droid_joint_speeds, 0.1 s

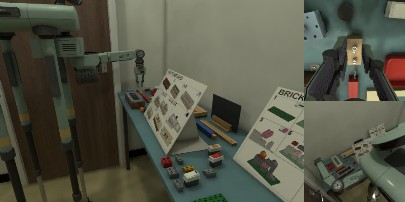R joints -91 95 87 87 85 93 94, 611 420 833, 0 1 -100, 100 0 0, 22. Torso joints 601. Base. Camera 255 -994 1184, 29 90 -32, 95 -31 -1

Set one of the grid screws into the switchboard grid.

[0.00, -0.08, 0.07, 0.04, 0.07, -0.08, -0.04, 0.82, -0.001, 0.000, 0.000, 0.00]
